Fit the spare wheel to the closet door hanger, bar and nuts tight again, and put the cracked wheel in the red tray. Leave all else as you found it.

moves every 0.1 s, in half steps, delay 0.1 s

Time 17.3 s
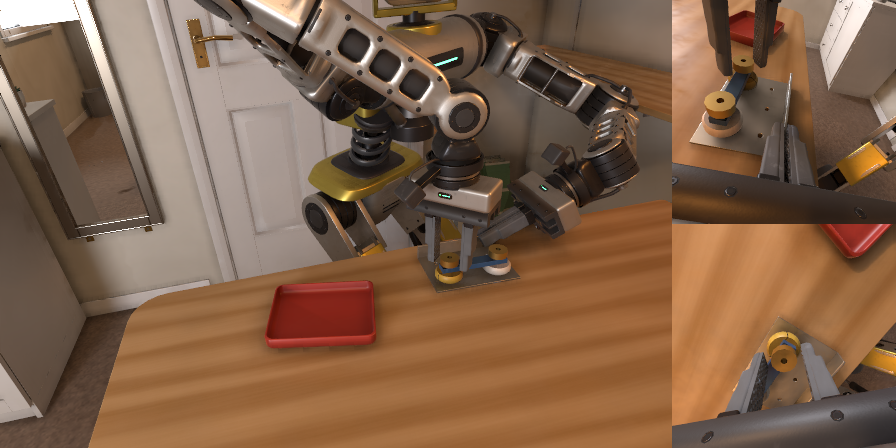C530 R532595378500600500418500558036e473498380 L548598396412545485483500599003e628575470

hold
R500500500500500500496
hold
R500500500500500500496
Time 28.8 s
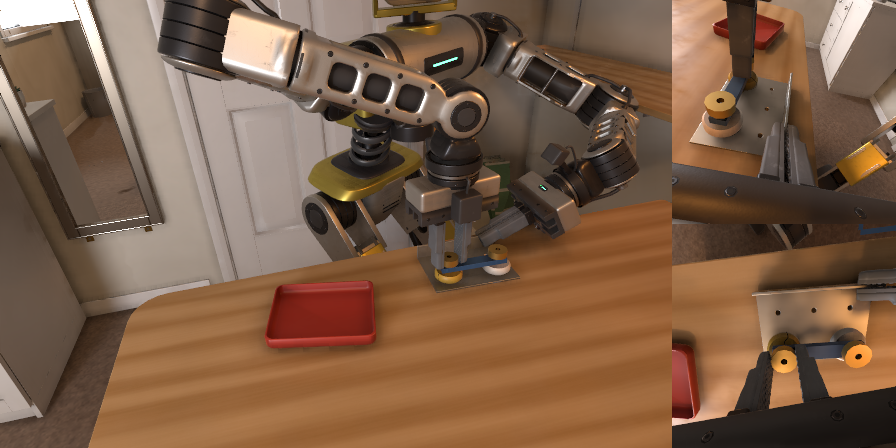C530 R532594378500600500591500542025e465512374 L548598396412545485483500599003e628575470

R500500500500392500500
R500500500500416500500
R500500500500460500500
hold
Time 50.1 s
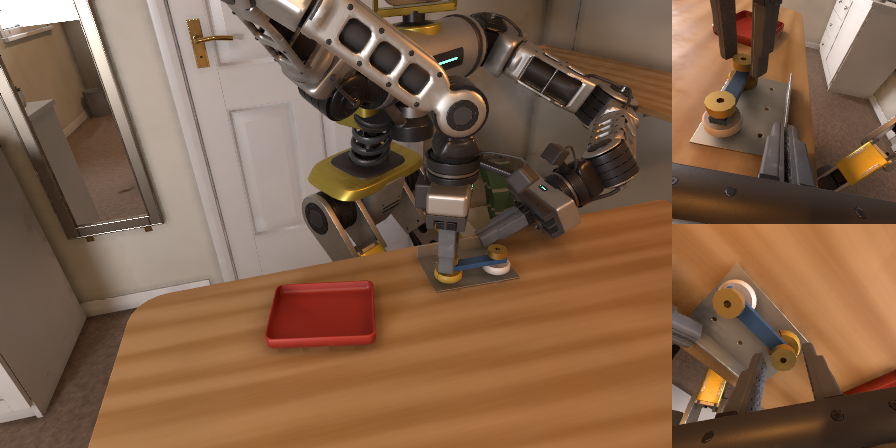C530 R532594378500600501468501405039e474495382 L548598396412545485483500599003e628575470

hold
R500500500500500500496
hold
R500500500500500500496
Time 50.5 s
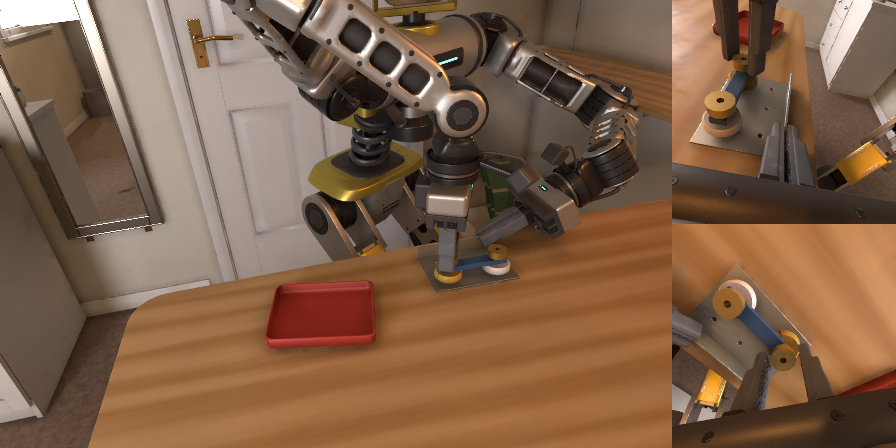C530 R532594378500600501468501405031e474495382 L548598396412545485483500599003e628575470

hold
R500500500500500500496
hold
R500500500500500500496
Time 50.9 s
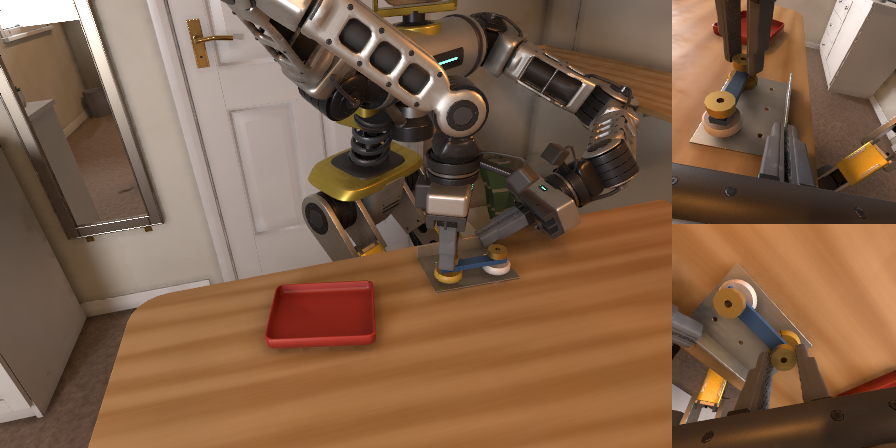C530 R532594378500600501468501405025e474495382 L548598396412545485483500599003e628575470

hold
R500500500500500500496
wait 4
R500500500500474500500
R500500500500430500500
R500500500500402500500
R500500500500392500500
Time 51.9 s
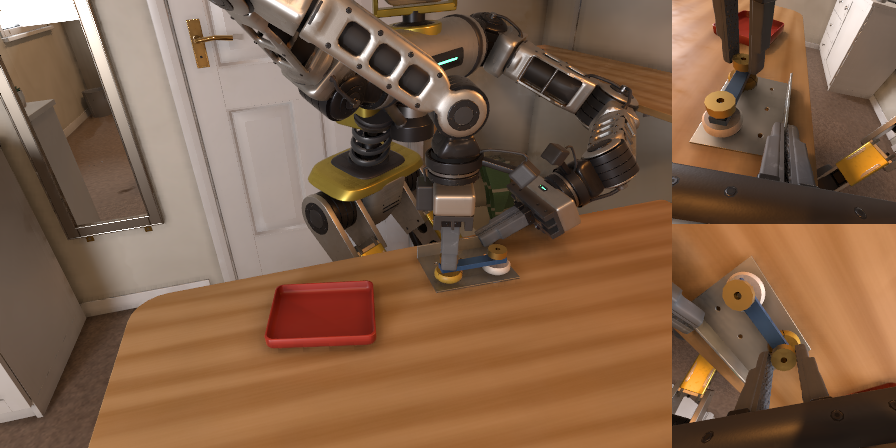C530 R532594378500600501492501400025e473497381 L548598396412545485483500599003e628575470

R500500500500390500500
R500500500500392500500
R500500500500392500500
R500500500500390500500
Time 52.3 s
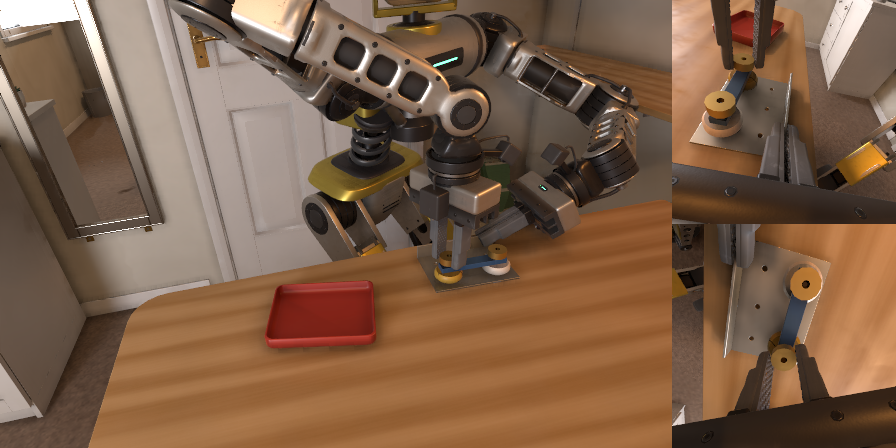C530 R532594378499600500568501427025e469503377 L548598396412545485483500599003e628575470

R500500500500390500500
R500500500500392500500
R498500500502392500500
R498500500502390500500
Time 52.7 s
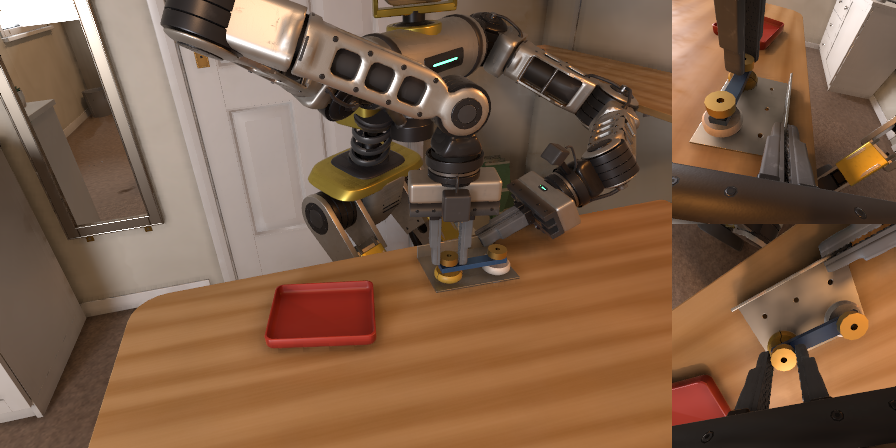C530 R532594378499600499600501502025e467508376 L548598396412545485483500599003e628575470

R500500500500390500500
R500500500500392500500
R500500500500392500500
R500500500500416500500
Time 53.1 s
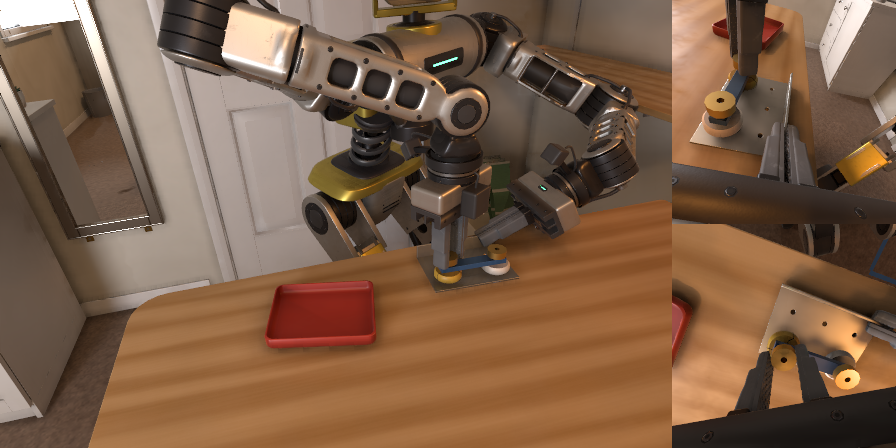C530 R532594378500600500566500575025e465512374 L547598397412545485484500599003e628575469

R500500500500460500500
R500500500500490500500
hold
hold
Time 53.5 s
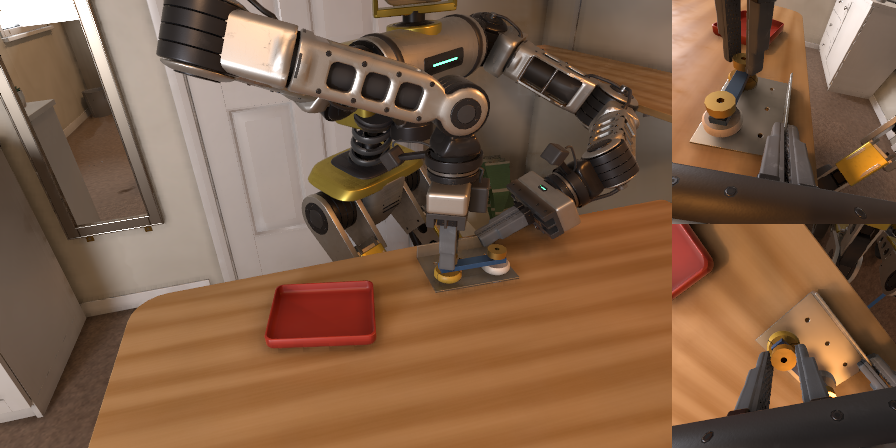C530 R532593378500600500532500595025e464513374 L547598397412545485484500599003e628575469

R500498500
R500496500
hold
hold
R500500500500500500515
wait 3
